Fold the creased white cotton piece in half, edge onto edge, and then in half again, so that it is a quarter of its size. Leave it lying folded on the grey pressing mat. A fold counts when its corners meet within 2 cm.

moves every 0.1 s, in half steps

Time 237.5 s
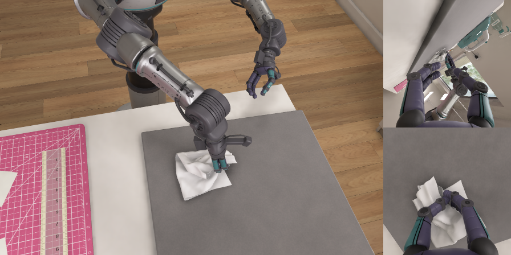C555 R522653335525596490492492401000t500499596i508500598m492506597e472602377 L547646383471529409561433459018t500515596i508486597m492486597e539629474

hold
hold
hold
R498498501492500502500
R498496501486498502500e481482498
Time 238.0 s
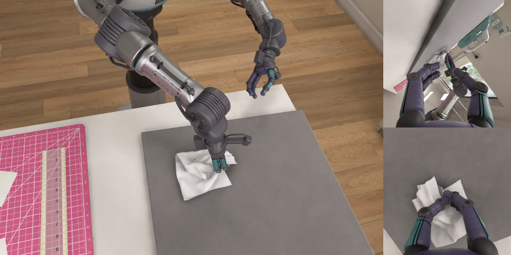C555 R522653335524596486492488401000t500499596i508500598m492506597e471601377 L547646383471529409561433459018t500515596i508486597m492486597e539629474

R498494501480496500500
R499494503477496502500
R499496503473498504500
R498496501471498505500
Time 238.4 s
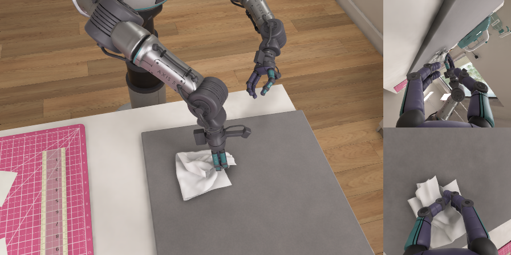C555 R522652335523592469495469405000t500499596i508500597m492506597e468595377 L547646383471529409561433459018t500515596i508486597m492486597e539629474

R498494501470496503500
R498494501470496503500
R498494501473496504500
R498496501476496505500
